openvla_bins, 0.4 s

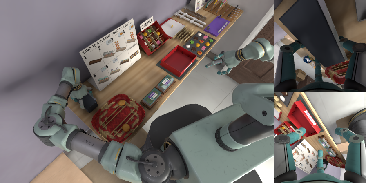R 460 -155 911, -36 16 92, -31 91 -28, 89, tips 0 -53 147, 45 26 147, -46 26 146. L -324 54 923, -5 54 84, 67 -60 43, 77, tips 0 56 146, 32 -29 146, -30 -28 145. Base. Camera 873, 5 -53 -85

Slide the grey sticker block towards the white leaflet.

128 128 128 128 128 128 161 128 128 128 128 128 128 128 128 128 127 119 133 129 126 124 113 128 128 128 131 130 128 126 129 128 128 128 128
